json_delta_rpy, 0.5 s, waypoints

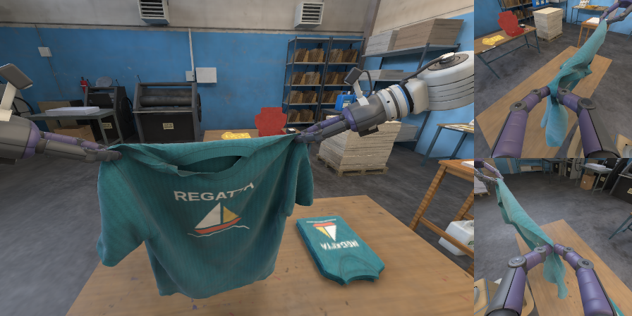R 446 -248 685, 51 71 -49, 81 -58 1, 0, tips 0 -8 147, 0 7 148. L 439 136 682, 50 -71 -50, -82 -58 -1, 0, tips 0 6 147, 0 -9 148. Base. Head -13 24. Camera 103 -22 805, 89 -20 -41, -22 -98 0

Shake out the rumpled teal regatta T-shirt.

{"right": {"position": {"x": 37.8, "y": 3.8, "z": 56.0}, "rotation": {"roll": -0.2, "pitch": 0.6, "yaw": -0.1}, "thumb": {"thumb_x": 0.0, "thumb_y": 27.3, "thumb_z": -16.3}, "index": {"index_x": 0.0, "index_y": -40.5, "index_z": -27.6}}, "left": {"position": {"x": 40.8, "y": -1.0, "z": 56.0}, "rotation": {"roll": 0.0, "pitch": 0.5, "yaw": -0.5}, "thumb": {"thumb_x": 0.0, "thumb_y": -27.1, "thumb_z": -16.6}, "index": {"index_x": 0.0, "index_y": 38.5, "index_z": -25.6}}, "head": {"pan": 0.0, "tilt": 0.1}}
